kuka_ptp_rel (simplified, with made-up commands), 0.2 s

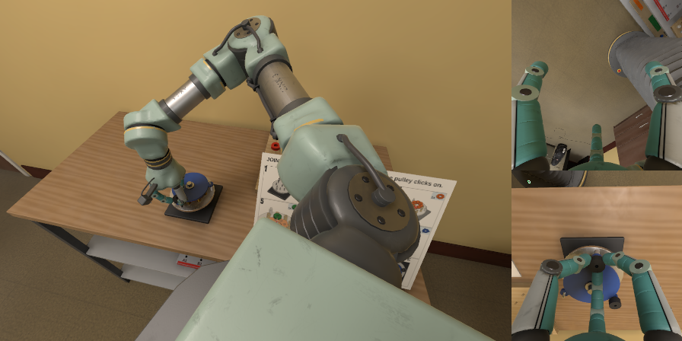R joints 104 46 -125 112 -111 75 -127, 451 -255 101, 0 0 -100, 98 -19 0, 20, tips 0 -18 147, 16 9 147, -14 10 147. L joints 112 60 -74 122 -120 148 -80, 346 292 384, 0 0 -100, 0 -100 0, 142, tips 0 82 147, 71 -41 147, -71 -41 147. Torso joints 439. Base. Head -58 48. Camera 68 -67 622, 35 -57 -74, -85 -53 0

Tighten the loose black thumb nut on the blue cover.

R: PTP_REL {A1 -1.91, A2 1.07, A3 2.89, A4 0.40, A5 -2.05, A6 2.15, A7 22.10}
R: GRIP(4.9)
R: SET_index({index_x -1.4, index_y -0.2, index_z -1.1})
R: SET_middle({middle_x 0.3, middle_y -0.6, middle_z -1.0})
